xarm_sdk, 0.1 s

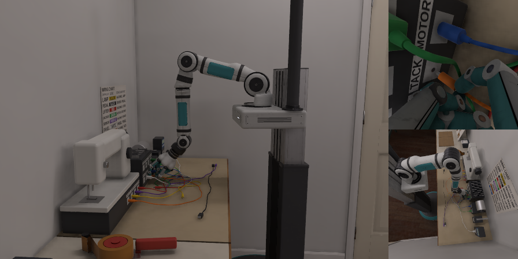R 573 -118 34, 64 -10 -76, -52 68 -52, 25, tips 0 24 114, 12 0 133, -16 -18 81, -2 13 132, -27 -9 147. Base. Camera 384 1657 561, -1 -99 -15, -100 1 0
arm.set_servo_cartesian([573.4, -117.9, 33.7, -145.5, 22.3, -127.9])
arm.set_gripper_position(134)
arm.move_thumb(0.0, 24.2, 113.8)
arm.move_index(12.0, 0.3, 132.5)
arm.move_middle(-15.6, -18.4, 80.9)
arm.move_ring(-1.5, 13.0, 132.5)
arm.move_little(-27.1, -8.7, 146.6)
base.move(0.0, 0.0, 0.0)

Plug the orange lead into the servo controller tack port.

arm.set_servo_cartesian([583.7, -119.4, 35.5, -144.8, 22.6, -127.5])
arm.set_gripper_position(52)
arm.move_thumb(0.0, 28.3, 106.7)
arm.move_index(2.5, 1.2, 127.6)
arm.move_middle(-12.0, -16.8, 93.4)
arm.move_ring(0.1, 2.9, 127.2)
arm.move_little(-27.2, -8.7, 146.6)
base.move(0.1, 0.0, 0.0)
